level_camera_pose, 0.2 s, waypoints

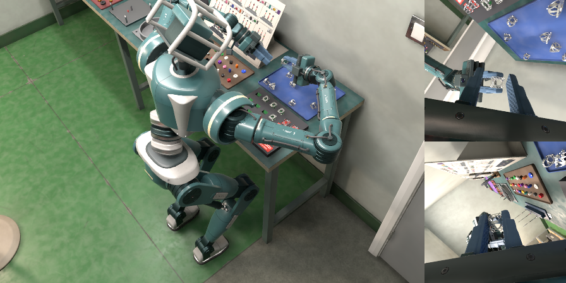R 215 1153 1296, -57 23 79, -16 91 -39, 20. L 142 1148 1312, 71 54 -45, 33 30 89, 36. Base. Camera 1343, -5 78 62, 100 7 0
R554788574443523579484591461020 L536787578571554455533530589036 B500500500

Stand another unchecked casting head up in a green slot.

R553788575442518579473588460016 L540785582578537450533543584036
